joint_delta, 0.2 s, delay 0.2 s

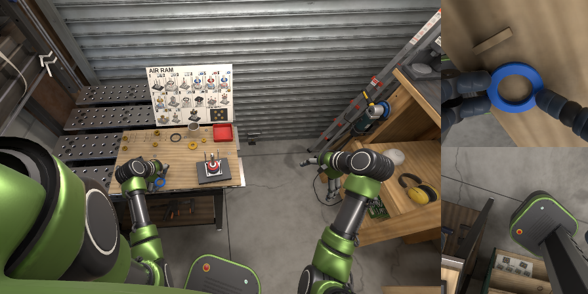R joints 8 5 120 31 -97 139, 500 -224 181, 0 0 -100, -71 -70 0, 126, tips 0 -75 146, 12 74 147, -12 74 147. L joints 39 -14 111 32 -72 125, 380 390 17, 0 1 -100, 98 -22 0, 35, tips 0 26 129, 12 -27 131, -12 -26 131. Torso joints 816. Base. Camera 101 21 859, 53 16 -83, 29 -96 0

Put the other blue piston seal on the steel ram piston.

Ri500500500m500500500 L497502529497468511485t500491496i500508497m500507497 B500500500
